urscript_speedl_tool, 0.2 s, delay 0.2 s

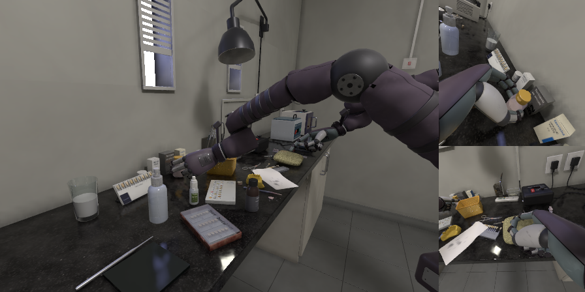R 368 233 850, -52 73 -45, -64 2 76, 0, tips 35 89 106, 29 118 140, 5 31 67, -9 30 61, -21 30 56. L -139 252 729, -65 49 58, 64 -6 77, 30, tips 14 -13 140, 25 -58 141, 7 -58 141, -9 -36 58, -23 -35 52. Camera 1055, 0 23 97, 100 -2 0

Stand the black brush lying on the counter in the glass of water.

speedl(in_tool([0.000, 0.000, 0.000, 0.00, 0.00, 0.00]), a=5) # right
rq_move(255) # right
set_thumb([0.000, 0.000, 0.000]) # right
set_index([0.000, 0.000, 0.000]) # right
set_middle([0.000, 0.000, 0.000]) # right
set_ring([0.000, 0.000, 0.000]) # right
set_little([0.000, 0.000, 0.000]) # right
speedl(in_tool([-0.005, 0.000, 0.004, 0.00, 0.00, 0.00]), a=5) # left
rq_move(221) # left
set_thumb([0.000, 0.000, 0.000]) # left
set_index([0.000, 0.000, 0.000]) # left
set_middle([0.000, 0.000, 0.000]) # left
set_ring([0.000, 0.000, 0.000]) # left
set_little([0.000, 0.000, 0.000]) # left
